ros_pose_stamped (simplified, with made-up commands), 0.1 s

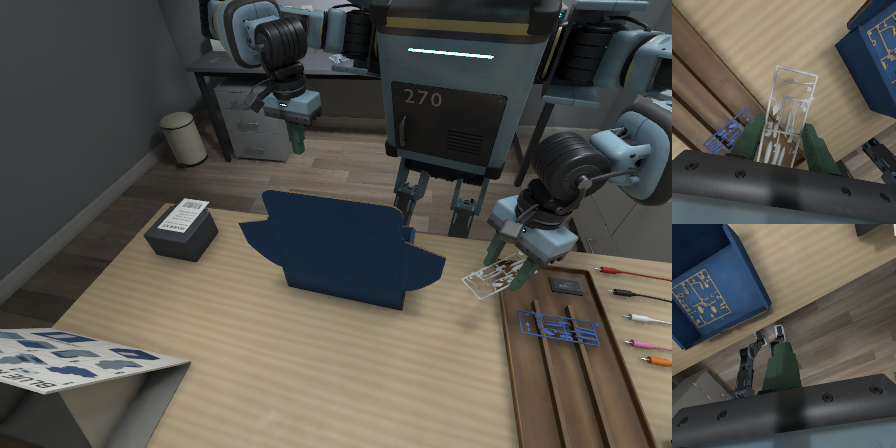R 378 -238 231, 0 0 -100, 0 -100 0, 0. L 448 217 132, 13 -9 -99, -60 -80 0, 48. Base. Camera 877 153 602, -61 -38 -70, -48 88 -7
right_pose: {position: {x: 0.3777, y: -0.2385, z: 0.2315}, orientation: {x: -1.000, y: 0.001, z: 0.000, w: 0.000}}
right_gripper: {position: 0.0000}
left_pose: {position: {x: 0.4482, y: 0.2172, z: 0.1320}, orientation: {x: 0.946, y: -0.314, z: 0.075, w: 0.022}}
left_gripper: {position: 0.0484}
base: {forward: 0.0000, left: 0.0000, turn_left: 0.000}

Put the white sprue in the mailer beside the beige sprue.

right_pose: {position: {x: 0.3778, y: -0.2386, z: 0.2318}, orientation: {x: -1.000, y: 0.001, z: 0.000, w: 0.000}}
right_gripper: {position: 0.0004}
left_pose: {position: {x: 0.4432, y: 0.1639, z: 0.1304}, orientation: {x: 0.970, y: -0.228, z: 0.076, w: 0.018}}
left_gripper: {position: 0.0455}
